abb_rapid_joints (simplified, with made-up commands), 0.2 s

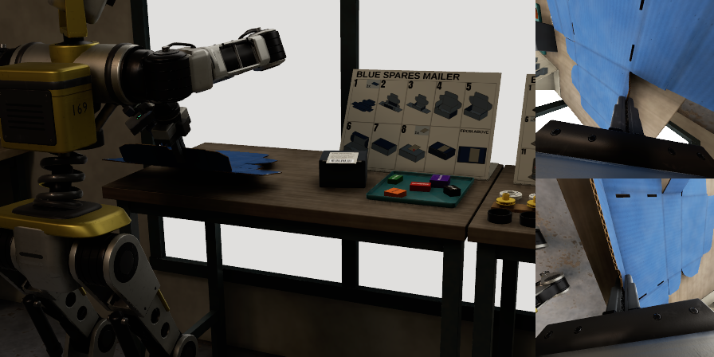R joints 96 19 -110 120 62 -78 18, 385 -27 91, 40 0 -92, 92 0 40, 3. L joints 75 38 -87 69 112 -57 -155, 571 140 76, 14 -59 -80, -5 80 -60, 2. Torso joints 379. Base. Camera -1204 -1031 541, 87 41 -27, 42 -91 -3
T_ROB_R: MoveAbsJ [95.8,18.6,-109.9,120.3,62.1,-77.5,18.0], v10, fine, tool0;
T_ROB_R: g_MoveTo 2.7;
T_ROB_L: MoveAbsJ [75.4,38.4,-86.5,69.0,112.3,-56.9,-154.9], v10, fine, tool0;
T_ROB_L: g_MoveTo 2.0;
Set_torso [378.6];
Set_base [0.0,0.0,0.0];

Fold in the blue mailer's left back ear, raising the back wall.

T_ROB_R: MoveAbsJ [94.1,18.9,-109.4,115.6,67.5,-75.1,12.0], v100, fine, tool0;
T_ROB_R: g_MoveTo 0.0;
T_ROB_L: MoveAbsJ [80.6,38.7,-93.2,77.5,100.1,-52.4,-144.3], v200, fine, tool0;
T_ROB_L: g_MoveTo 0.0;
Set_base [0.1,-0.2,0.0];
